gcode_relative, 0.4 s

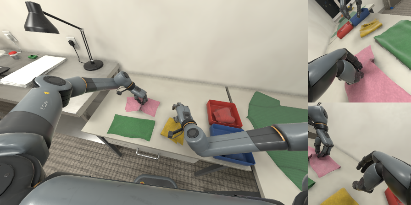R 473 -77 924, 49 19 -85, 86 3 50, 36, tips 16 20 123, 26 73 125, 6 73 125, -13 40 66. L 603 151 835, 0 -1 -100, 8 100 -1, 0, tips 17 -41 122, 24 -57 124, 6 -56 123, -14 -42 56. Base. Head 6 50. Camera 127 8 1422, 64 7 -77, 10 -99 0

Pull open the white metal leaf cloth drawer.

T1 G91 G1 X0.0 Y0.0 Z0.0 A0.0 B0.0 C0.0 S36.4
T2 G91 G1 X-1.0 Y-0.3 Z30.3 A-0.1 B0.5 C0.5 S0.0
